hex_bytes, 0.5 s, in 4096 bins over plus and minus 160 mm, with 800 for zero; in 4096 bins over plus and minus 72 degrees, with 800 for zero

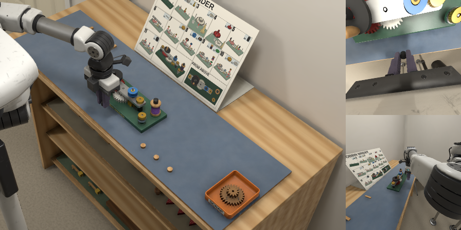R -157 1164 1166, 0 100 0, 72 0 -69, 15. Base. Camera 1235, 4 72 69, 100 -5 0

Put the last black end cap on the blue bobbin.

955881537800800800EC6800800800
